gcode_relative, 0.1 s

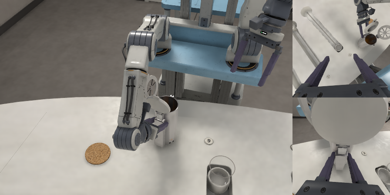R 646 -62 143, -80 17 -57, 20 98 0, 38. L 601 189 393, 35 -17 -92, -47 -88 -2, 80. Camera 1284 120 937, -66 -24 -71, -31 95 -3

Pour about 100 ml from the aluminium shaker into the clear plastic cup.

T1 G91 G1 X-1.3 Y1.1 Z6.3 A-0.2 B-1.8 C0.0 S27.6
